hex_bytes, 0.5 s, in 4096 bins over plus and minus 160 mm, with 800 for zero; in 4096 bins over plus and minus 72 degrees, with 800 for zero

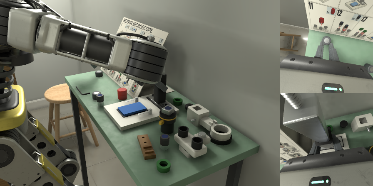R 72 396 855, 62 71 34, 48 0 -88, 36. L -226 421 1159, 44 87 23, 44 1 -90, 18. Base. Camera 484, 0 44 90, 100 1 0

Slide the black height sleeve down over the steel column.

8118107F78008008007B4800800800800800800D68800800800
